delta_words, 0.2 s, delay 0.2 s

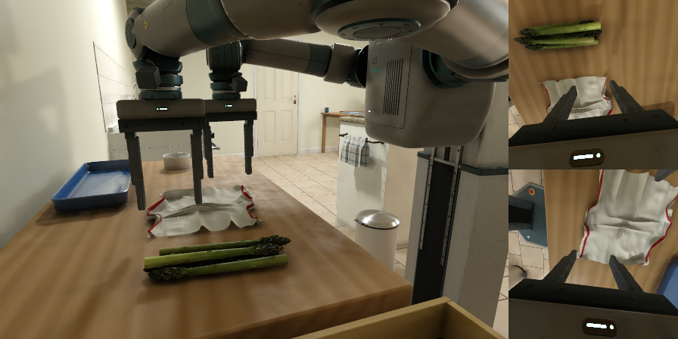R -62 175 695, 1 100 0, -96 1 -27, 80. L -147 171 489, 0 100 0, -96 0 -27, 81. Base. Camera 235, 0 24 97, 100 2 0

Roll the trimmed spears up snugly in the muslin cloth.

R left 36 down 5 near 2 tipaway 0 open 9 L right 36 down 5 away 3 tipaway 0 open 8
